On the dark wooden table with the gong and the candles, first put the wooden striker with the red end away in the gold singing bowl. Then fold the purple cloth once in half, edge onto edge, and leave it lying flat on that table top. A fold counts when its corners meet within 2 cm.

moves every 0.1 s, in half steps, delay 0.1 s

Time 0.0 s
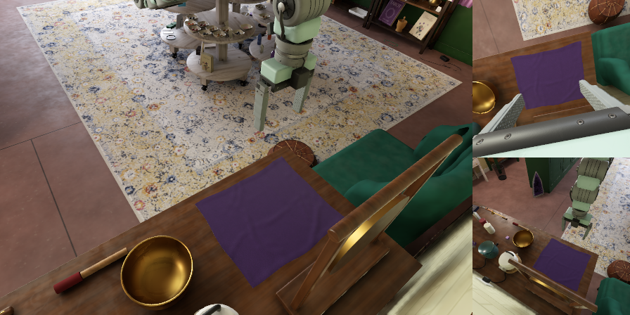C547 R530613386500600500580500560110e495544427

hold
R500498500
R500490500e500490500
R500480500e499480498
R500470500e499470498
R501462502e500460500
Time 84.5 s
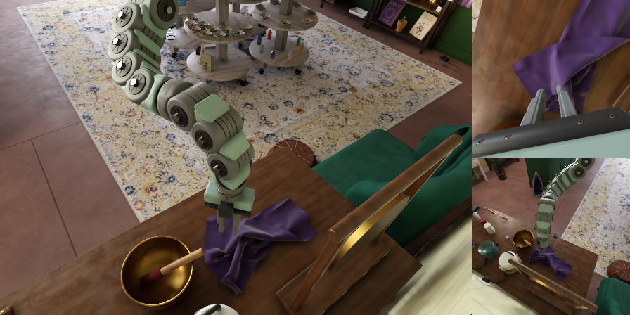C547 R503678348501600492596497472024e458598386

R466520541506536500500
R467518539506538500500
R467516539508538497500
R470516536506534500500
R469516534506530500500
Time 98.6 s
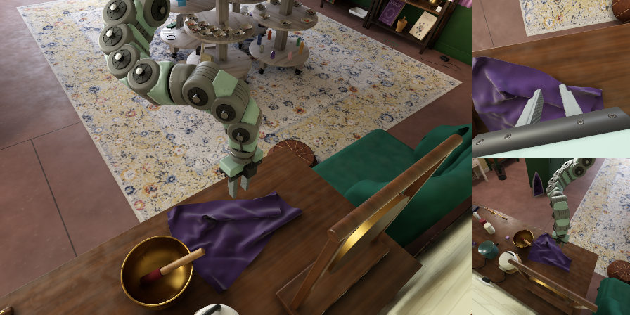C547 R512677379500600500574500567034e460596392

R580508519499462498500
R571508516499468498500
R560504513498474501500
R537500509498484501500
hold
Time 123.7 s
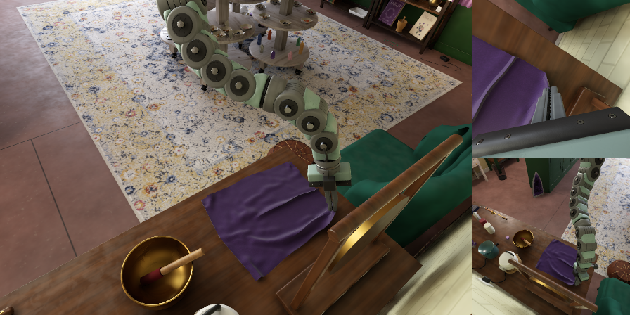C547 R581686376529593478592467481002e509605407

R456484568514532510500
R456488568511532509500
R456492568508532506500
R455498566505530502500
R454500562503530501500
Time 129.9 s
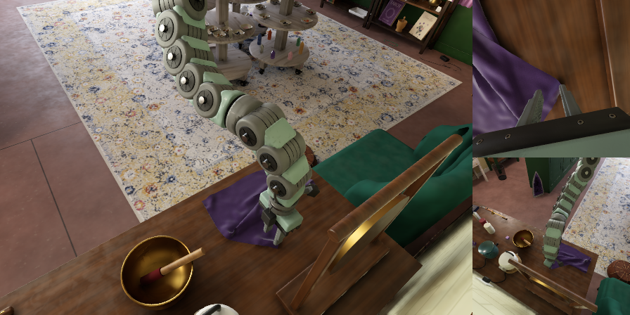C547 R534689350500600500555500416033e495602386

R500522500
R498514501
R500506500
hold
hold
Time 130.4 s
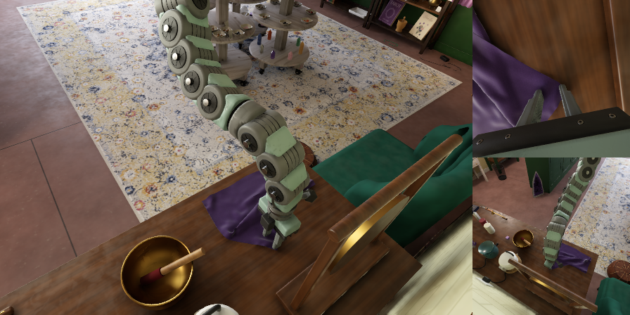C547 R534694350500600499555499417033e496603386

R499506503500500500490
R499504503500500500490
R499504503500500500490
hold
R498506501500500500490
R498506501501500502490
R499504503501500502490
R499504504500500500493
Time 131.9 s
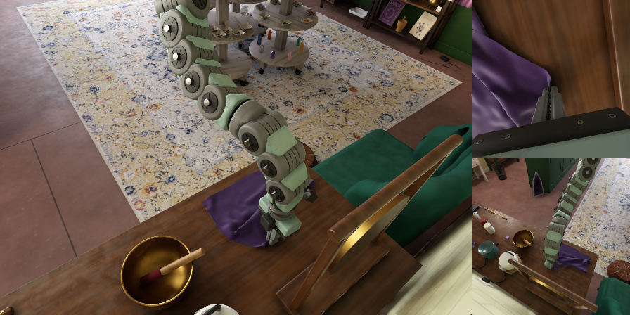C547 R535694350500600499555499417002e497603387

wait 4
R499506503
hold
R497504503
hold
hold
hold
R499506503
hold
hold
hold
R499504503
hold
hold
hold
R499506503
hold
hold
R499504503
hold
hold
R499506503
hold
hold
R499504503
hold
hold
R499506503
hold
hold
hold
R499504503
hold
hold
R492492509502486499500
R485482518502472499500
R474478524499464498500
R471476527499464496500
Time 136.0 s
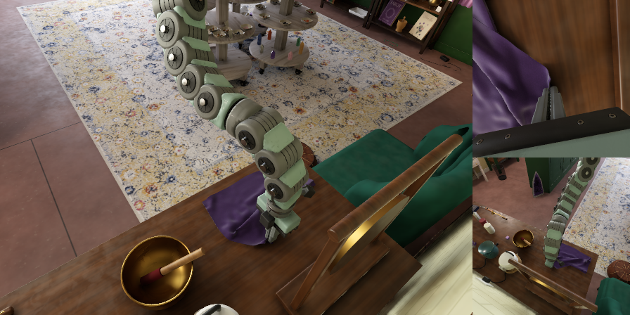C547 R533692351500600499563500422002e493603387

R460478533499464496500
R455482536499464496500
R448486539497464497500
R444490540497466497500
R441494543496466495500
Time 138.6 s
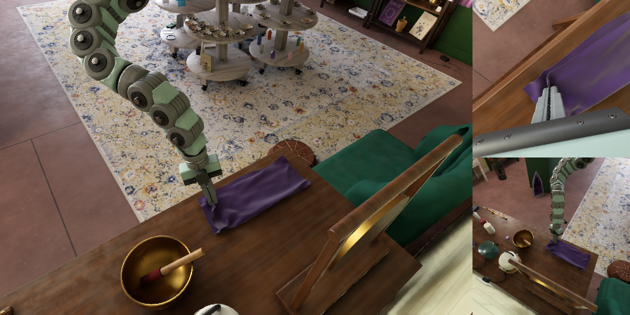C547 R491692379528594481594478525002e424603415

hold
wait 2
R498498501500500500531
R500494500
R500492500e499498504
R500492500e501504510
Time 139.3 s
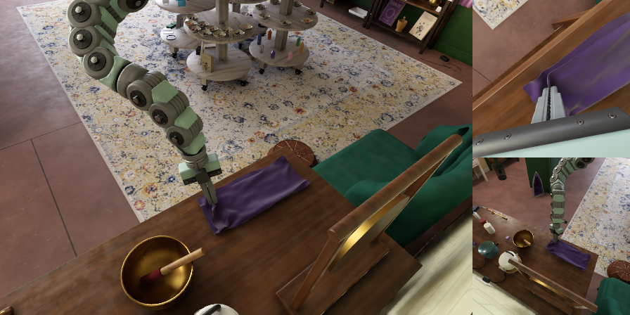C547 R491691379528594480594478526002e423602415

R500494500e502508512
R500494500e502508512
R499494498e500502506
R497490499e500496500
R496474501503500501500e499486498
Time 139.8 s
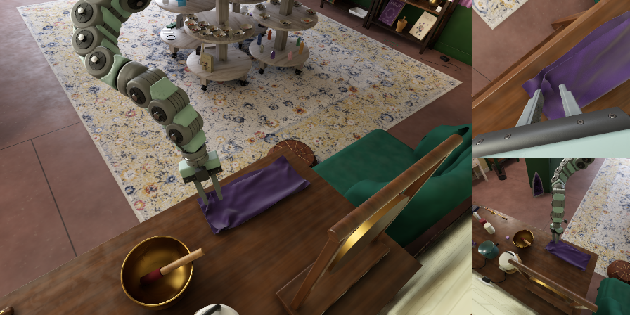C547 R491689379528594480594477526033e424603418

R496456506504500505500e503482503
R494438506508498512500e514476491
R491432510515500520500e526474472
R487434511519500525500e539478455
R484444514520500527500e545478440
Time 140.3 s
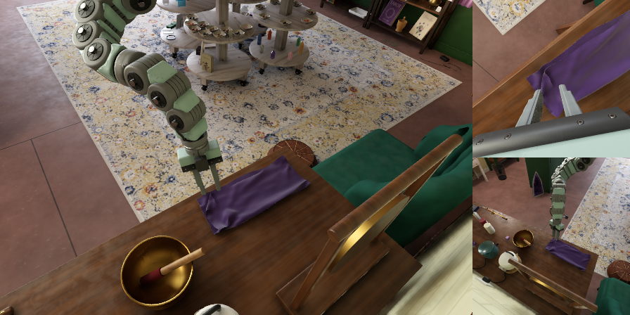C547 R490677380520597486595483525033e426598416

R487448513520498527500e544470430
R487456511517500526500e540468431
R491474505510500518500e527478455
hold
R501500502
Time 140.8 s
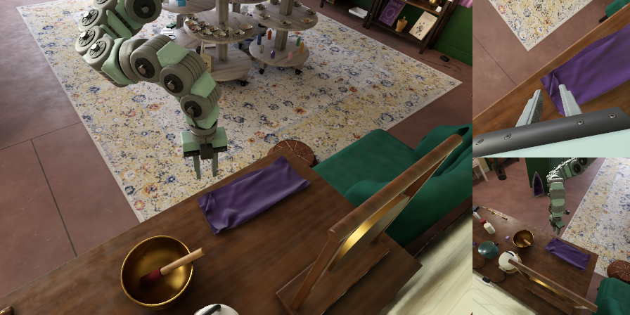C547 R486664383501600499597499524033e434591403

hold
R500502500502500499540
R501522496502498499540
R499544492500498500540
R501558489500496500540
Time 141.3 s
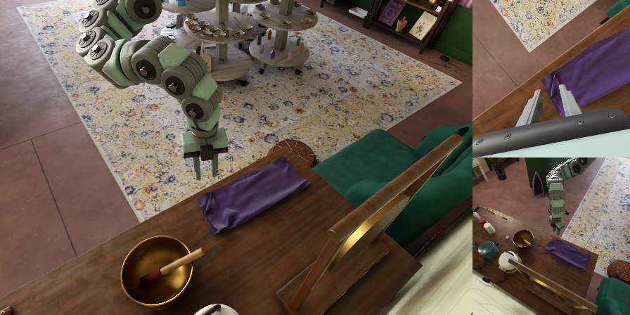C547 R486666383500600501597500524033e435592402

R497564486500496500540
R501564483497496499532
R498564488497496499500
R501554491497496499500
R498546494
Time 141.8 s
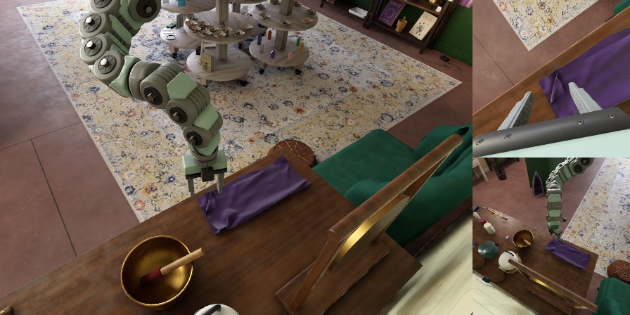C547 R486683380500600501596500527075e437598401

R501532496e504510499
R499524498
R499518498
R503516501
hold
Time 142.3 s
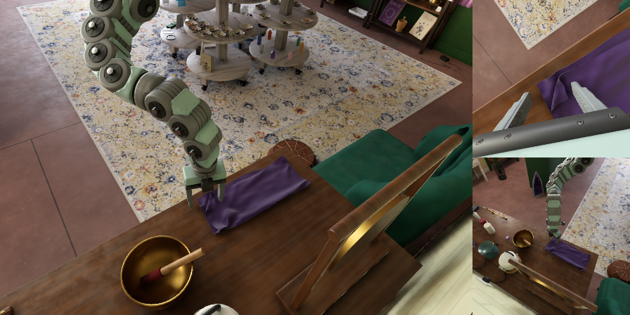C547 R486692379500600501596500528080e438602401

R502502499
R500500500500500500500
R500500500
hold
R494500496
R487502494
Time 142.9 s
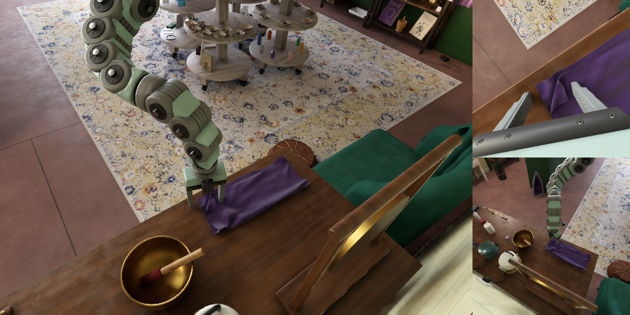C547 R486693379500600501596500528080e438602401

R484502495500504500500
R484500497500506500500
R484500497498506501500
R484500495498508501500
R482500498500508500500
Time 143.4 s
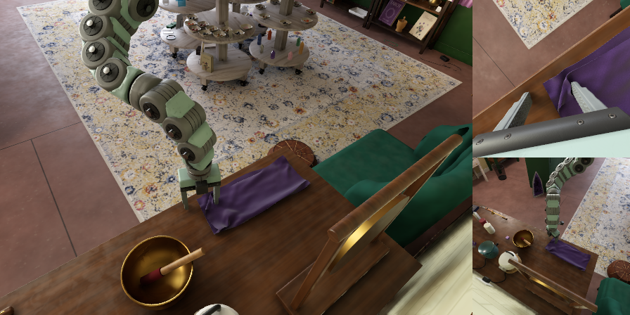C547 R482693378500600500597500524080e436602402

R484500497500508500500
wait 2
R500500500
hold
R498500501500502500500
R491500503500510500500
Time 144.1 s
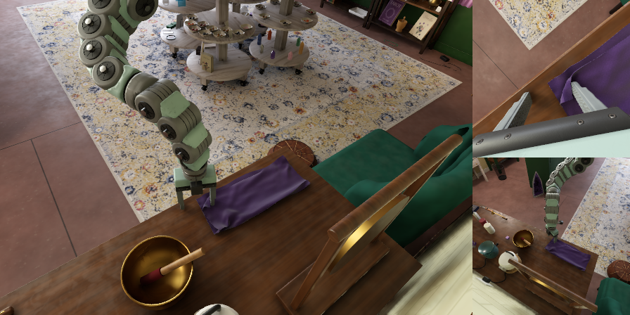C547 R479693377500600500598500520080e434602403

R484500508500520500500
R482500508500524500500
R482502508502522499500
R480502509502520499500
R480500509500518500500
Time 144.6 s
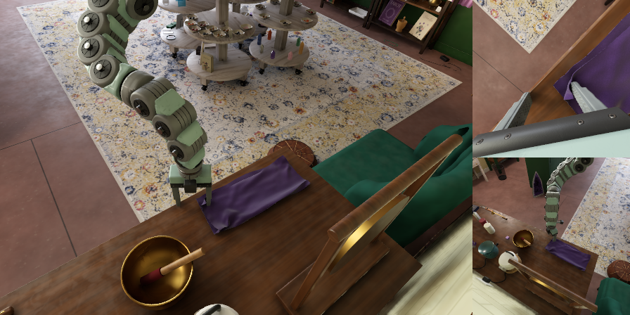C547 R476693379500600500600500504080e431602406

R482500508500516500500
R482502508500516500500e482494510
R480502509500514500500
R482500508500512500500
R489500504500508500500
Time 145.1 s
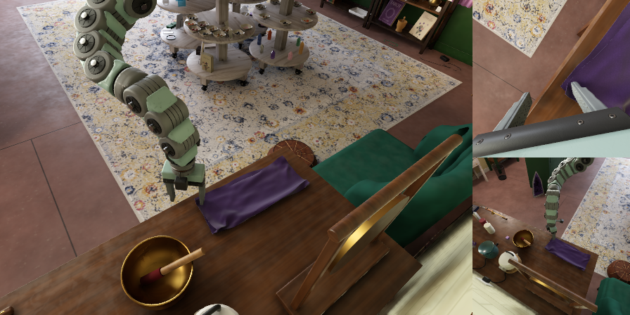C547 R471694381500600500599500489080e427602409

hold
R499500498
hold
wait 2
R493498498
R487498498500502500500
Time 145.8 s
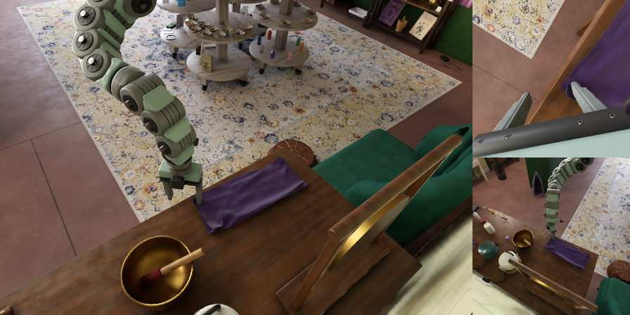C547 R469694382500600500599500486080e425602410

R484500497
R487500498e495506510
R486500496e496510514
R487500498e496508514
hold
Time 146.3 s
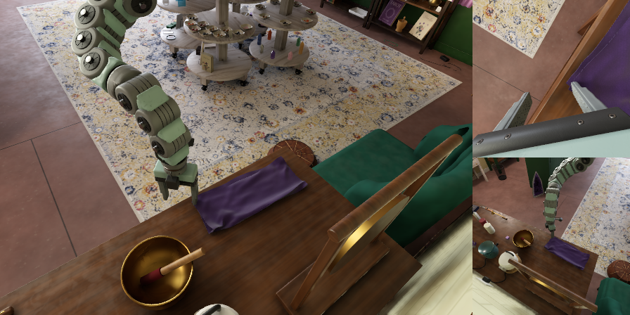C547 R466693381500600500599500485080e424602413

hold
hold
R500482500499500503500
R501462497
R503444497
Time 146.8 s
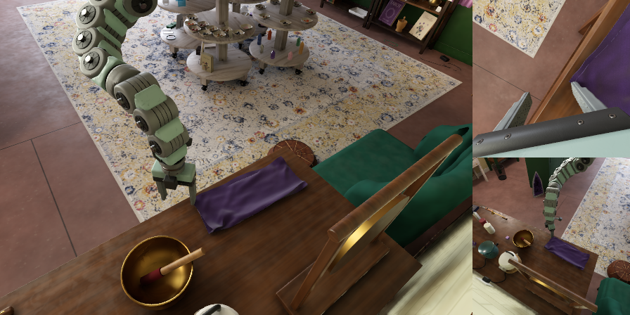C547 R464692381500600500599500485080e423602414

R502432495e499478503
R504422494
R506422494
R504434492
R502452495e495474480
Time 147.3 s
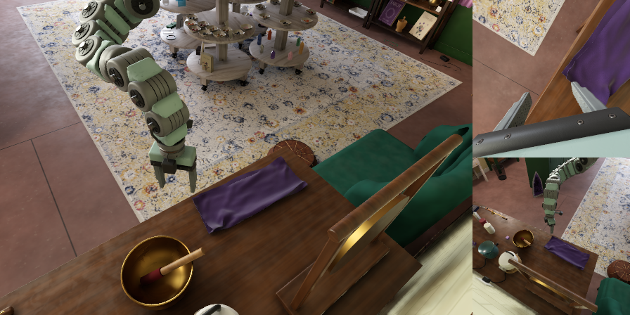C547 R466673380500600499599500485080e423595414

R500476500e494478483
hold
hold
R500500500
R502502499500500500460
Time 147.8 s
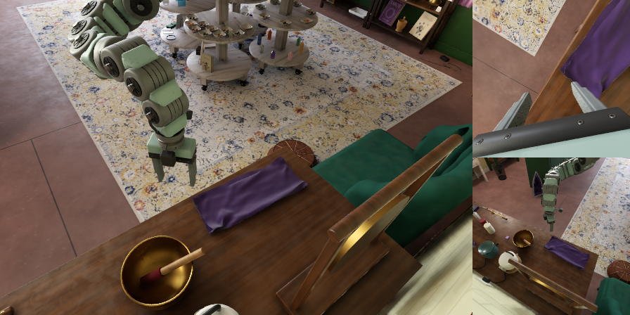C547 R466667379499600500599501485080e422592411

R513518500500500500460
R523536500500500500460
R532550502
R537556502499498498500
R537558502499500498460
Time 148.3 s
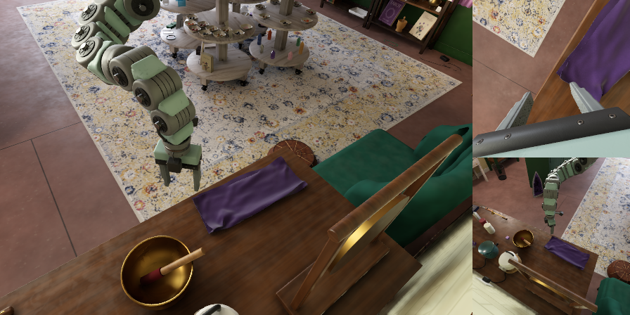C547 R470674379499600500599501485070e426595409

R535556503
R526550502
R517540501
R508530499
R502522499
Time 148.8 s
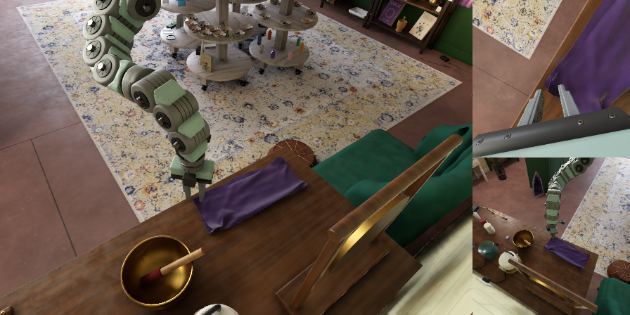C547 R478688379500600501599501485030e433604408

R501518497
R504514499e499502496
R502508499
hold
hold
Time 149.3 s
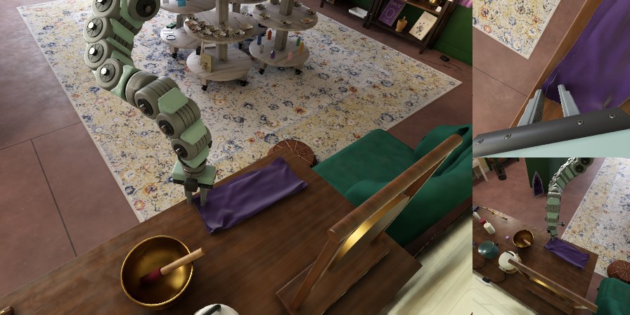C547 R479693379500600500599500485030e434605408

hold
R500500500500500500470
hold
hold
hold
hold
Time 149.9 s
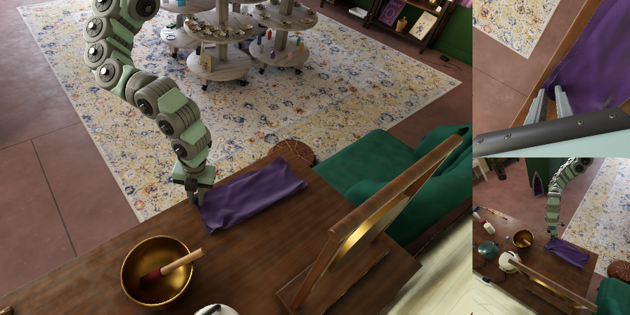C547 R478693379500600500599500485013e433605408

hold
hold
hold
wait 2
R500488500499500496500
R501474502500500494500
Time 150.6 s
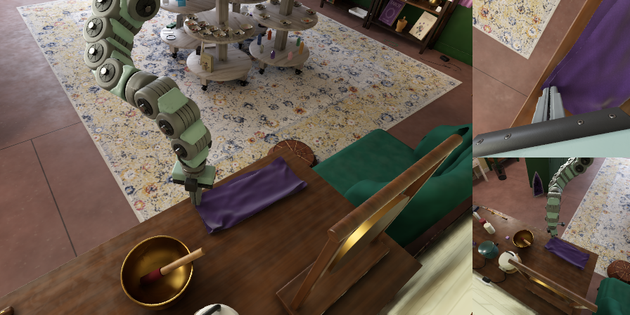C547 R479693379500600500599500485002e433605408

R501468504499498492500
R505468502499498490500
R500476506499500485500
R497482510500500481500
R494494515499500479500
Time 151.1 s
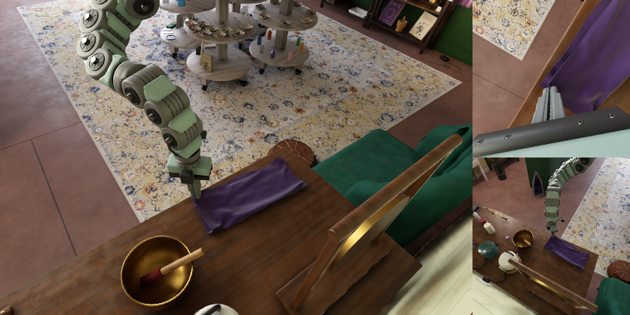C547 R478685380510600499598490486002e428601411

R496502514497500480500e464502544
hold
R501502502498500494500
hold
R500500500
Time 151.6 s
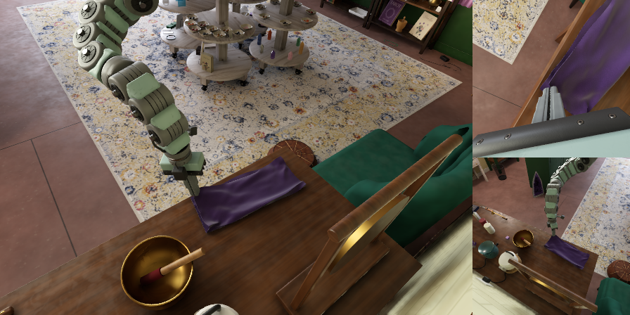C547 R478685382520598497597479486002e421601418

hold
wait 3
R500510500499500498500
R498518501499500496500
R496522501
R496522501499502496500
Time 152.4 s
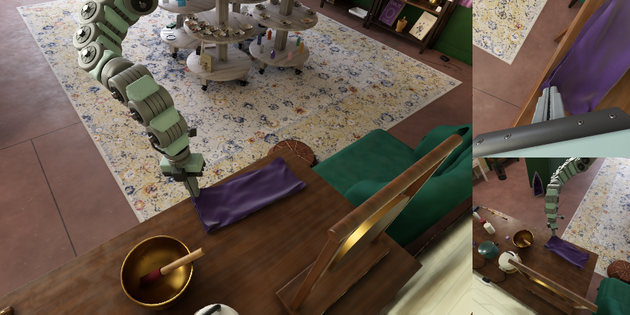C547 R478687382522598497597478486002e420602419

R498522501499502496500
R496520501499500496500
R498512501
hold
hold
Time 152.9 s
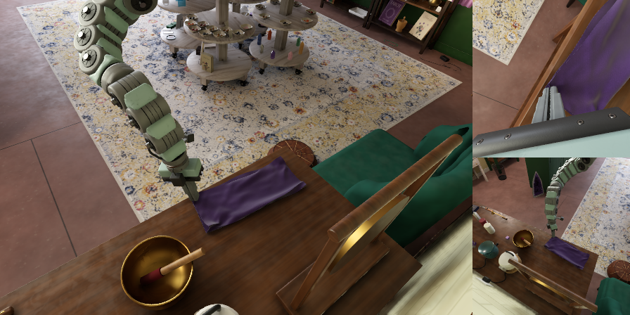C547 R477692382524597496596475486002e420604421

R498500501
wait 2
R500500500500500500538
R500498500
hold
R500498500
R500496500
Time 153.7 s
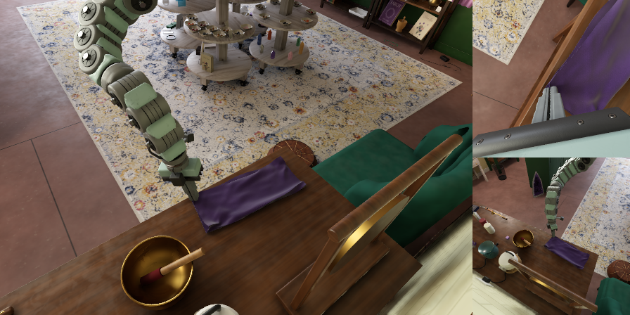C547 R477692382524597496596476486002e420604421

R500494500
R501492502
R501488502
R498476501
R493462498501502504500
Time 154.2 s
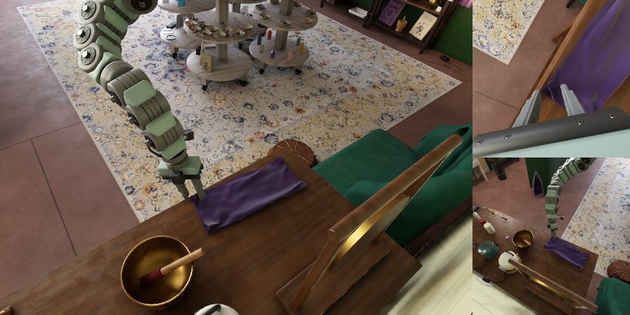C547 R477690382524597496596476486040e419603421

R485448494501502510500
R480438490503500516500
R472436486505500521500
R466436482505500526500
R468446486505500526500
